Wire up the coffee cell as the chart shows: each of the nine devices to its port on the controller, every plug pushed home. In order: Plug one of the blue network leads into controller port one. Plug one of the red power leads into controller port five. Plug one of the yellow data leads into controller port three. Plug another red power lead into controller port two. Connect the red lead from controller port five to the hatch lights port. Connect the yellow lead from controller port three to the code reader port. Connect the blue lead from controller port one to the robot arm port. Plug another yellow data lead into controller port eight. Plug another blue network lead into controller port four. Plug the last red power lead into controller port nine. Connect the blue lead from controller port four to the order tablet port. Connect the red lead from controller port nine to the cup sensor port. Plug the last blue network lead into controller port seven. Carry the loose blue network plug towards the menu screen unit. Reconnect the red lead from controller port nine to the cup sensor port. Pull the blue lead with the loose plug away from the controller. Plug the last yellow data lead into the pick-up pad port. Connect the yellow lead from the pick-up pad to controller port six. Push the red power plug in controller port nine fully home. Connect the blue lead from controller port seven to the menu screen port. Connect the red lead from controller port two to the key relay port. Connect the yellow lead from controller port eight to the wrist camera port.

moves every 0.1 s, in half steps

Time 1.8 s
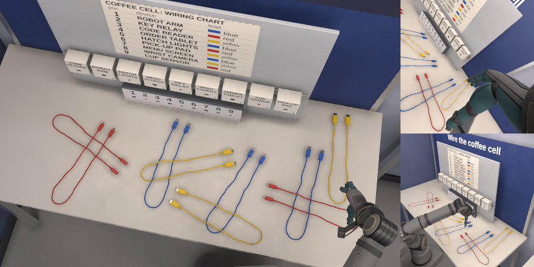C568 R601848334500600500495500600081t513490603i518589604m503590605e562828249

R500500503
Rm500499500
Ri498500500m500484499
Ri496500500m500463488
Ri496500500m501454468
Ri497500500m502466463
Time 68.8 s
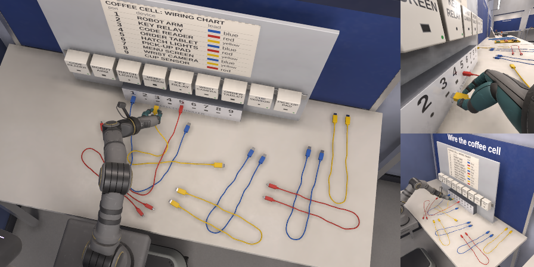C568 R457923441516564575598500479005t513526604i513550605m505538553e438843353

R501498511
R501500511
R501500511
R503498512
R503498512501504506500
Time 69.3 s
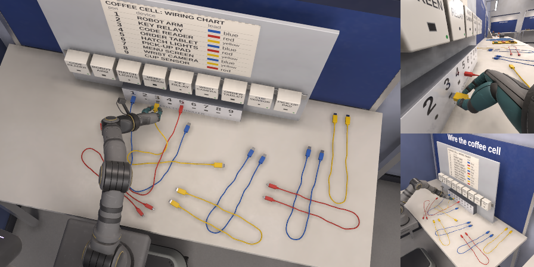C568 R457923443518566573597500476005t513526604i513550605m505538553e437845355

R504500511503506512500
R502500507503506512500t503515495
R504500505
hold
R502500504
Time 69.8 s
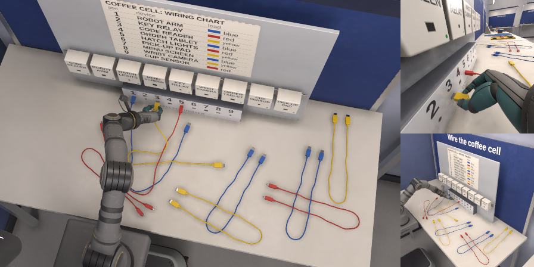C568 R457923444517566573596506473005t512526604i513550605m505538553e438845355

hold
hold
R499502504500502497500t504516494i503484494
R498502506499504494500t504517494
R500502507
R503500510i502483493
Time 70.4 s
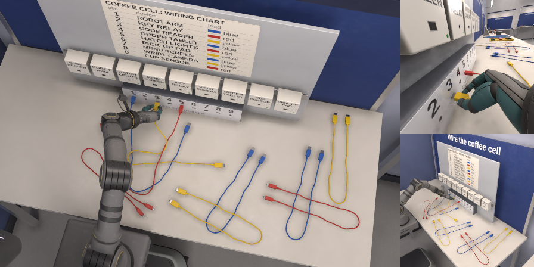C568 R457923445520566573596503471005t512527604i514551605m505538553e438846356

R504500511
R503500512
hold
R503502510
hold
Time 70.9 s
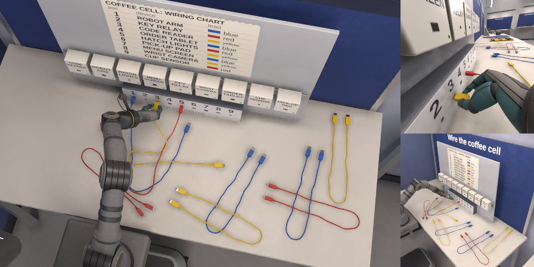C568 R457923445520566573596503471005t512527604i513551605m505538553e437847356

hold
R501504508500500500500t506522491i505478490
R500504510t506523490i505476489
R501504511
R503504515t506523490
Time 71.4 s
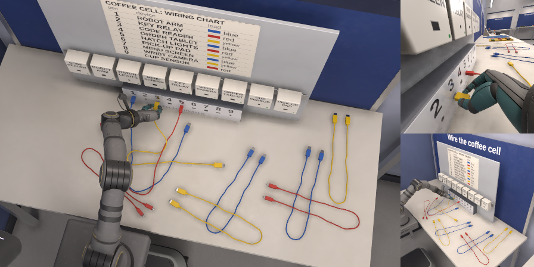C568 R457923445520566572596503471004t512528603i513551605m505538553e437847357

R504504518
R504502518
R503502515
hold
hold
hold
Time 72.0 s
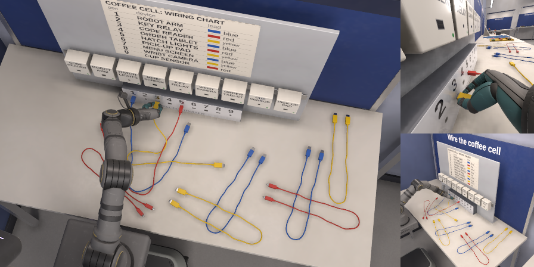C568 R458923447520566572596503471004t513528603i513551605m505538553e437848357

R502502507500494497500t505526488i506472486
R504502508499490494500t505527487i506472485
R505502509499490494500i506471485
R504502511
R503500512
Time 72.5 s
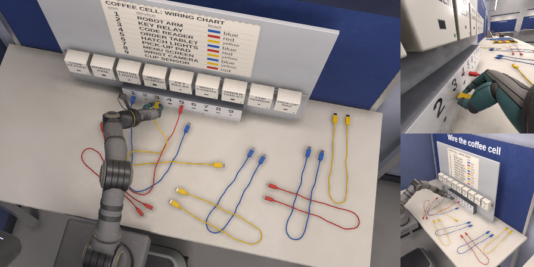C568 R458923447519566573597500475004t513528603i513551605m505538553e437848357

hold
R503502512
hold
hold
R502502507t504523490i505474488
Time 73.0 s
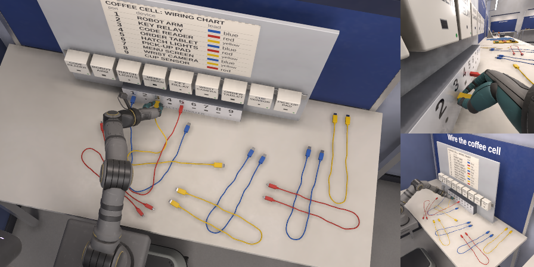C568 R458923448518566573597500475004t513528603i513551605m505538553e437848357

R502502501t504521491i505477489
R501502498t503519492i504478490
Rt503518493i504479491
R501500498i504480492
Rt502517494i503481492
hold
Rt502516494
Ri503482493
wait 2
Rt501508498i502491497
Rt500499500i500499500
Ri500501500
